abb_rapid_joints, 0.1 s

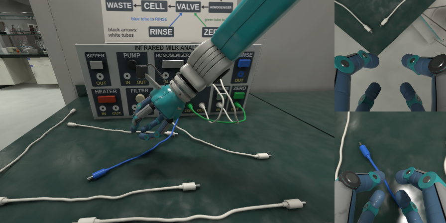R joints 105 26 -127 90 -142 -16 15, 460 37 93, 2 71 -70, 70 -51 -50, 22, tips 0 -18 123, 18 0 123, 0 18 123, -18 0 123. L joints 93 87 -61 126 -62 98 -26, 330 300 333, 0 0 -100, 0 -100 0, 40, tips 0 27 123, 27 0 123, 0 -27 123, -27 0 123. Torso joints 434. Base. Head -5 26. Camera 168 -7 278, 90 -7 -44, -8 -100 0
T_ROB_R: MoveAbsJ [105.2,26.4,-127.5,90.2,-142.5,-16.0,15.3], vmax, fine, tool0;
T_ROB_R: g_MoveTo 22.2;
T_ROB_R: Set_thumb [0.0,-17.6,123.2];
T_ROB_R: Set_index [17.6,0.0,123.3];
T_ROB_R: Set_middle [0.0,18.0,123.1];
T_ROB_R: Set_ring [-18.3,0.0,123.4];
T_ROB_L: MoveAbsJ [93.1,86.9,-61.2,126.2,-62.2,98.4,-26.5], vmax, fine, tool0;
T_ROB_L: g_MoveTo 40.1;
T_ROB_L: Set_thumb [0.0,27.0,123.0];
T_ROB_L: Set_index [26.5,0.0,122.8];
T_ROB_L: Set_middle [0.0,-26.5,122.8];
T_ROB_L: Set_ring [-26.5,0.0,122.8];
Set_torso [434.4];
Set_base [0.0,0.0,0.0];
Set_head [-4.5,25.9];

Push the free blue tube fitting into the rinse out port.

T_ROB_R: MoveAbsJ [106.4,21.3,-130.5,84.9,-145.1,-24.2,16.0], vmax, fine, tool0;
T_ROB_R: Set_thumb [0.0,-18.2,123.4];
T_ROB_R: Set_index [17.0,0.0,123.2];
T_ROB_R: Set_middle [0.0,17.9,123.1];
T_ROB_R: Set_ring [-18.1,0.0,123.3];
T_ROB_L: MoveAbsJ [93.0,87.0,-61.3,126.3,-62.3,98.3,-26.5], vmax, fine, tool0;
T_ROB_L: g_MoveTo 40.6;
T_ROB_L: Set_thumb [0.0,27.2,123.0];
T_ROB_L: Set_index [26.8,0.0,122.9];
T_ROB_L: Set_middle [0.0,-26.8,122.9];
T_ROB_L: Set_ring [-26.8,0.0,122.9];
Set_head [-4.6,25.8];
